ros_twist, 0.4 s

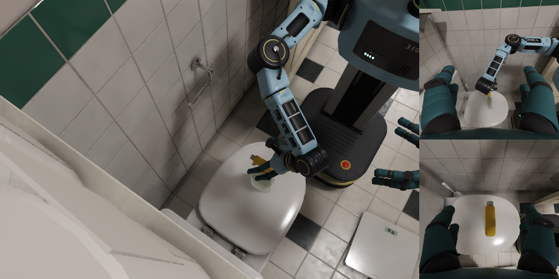R 502 -156 781, 0 -58 -82, -100 0 0, 112, tips 19 -66 131, 19 66 131, -19 66 131, -19 -66 131. L 468 93 1141, 5 -96 -27, -100 -4 -5, 112, tips 19 66 131, 19 -66 131, -19 -66 131, -19 66 131. Camera 850 -42 1806, -27 -27 -92, -57 82 -8

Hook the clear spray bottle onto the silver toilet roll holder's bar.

right_twist: {linear: {x: 0.000, y: 0.007, z: -0.122}, angular: {x: 0.00, y: 0.00, z: 0.00}}
right_gripper: {position: 0.080}
right_thumb: {thumb_x: 0.000, thumb_y: 0.047, thumb_z: -0.002}
right_index: {index_x: 0.000, index_y: -0.041, index_z: -0.001}
right_middle: {middle_x: 0.000, middle_y: -0.041, middle_z: -0.001}
right_ring: {ring_x: 0.000, ring_y: 0.041, ring_z: -0.001}
left_twist: {linear: {x: 0.000, y: 0.000, z: 0.000}, angular: {x: 0.00, y: 0.00, z: 0.00}}
left_gripper: {position: 0.112}
left_thumb: {thumb_x: 0.000, thumb_y: 0.000, thumb_z: 0.000}
left_index: {index_x: 0.000, index_y: 0.000, index_z: 0.000}
left_middle: {middle_x: 0.000, middle_y: 0.000, middle_z: 0.000}
left_ring: {ring_x: 0.000, ring_y: 0.000, ring_z: 0.000}
